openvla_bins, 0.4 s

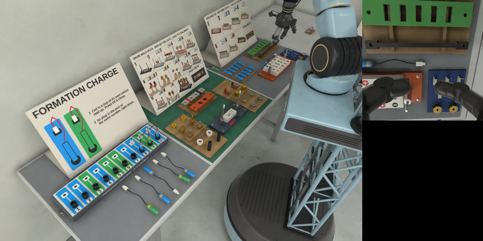R 590 -484 1647, 2 67 74, 67 -56 48, 34, tips 0 -30 158, 30 125 156, 0 28 160, -30 125 157. Base. Camera 915, 1 -71 -70

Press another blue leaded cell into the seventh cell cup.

134 152 159 133 115 118 77 128 127 128 128 128 128 128 129 128 128 128 128 128 128 128
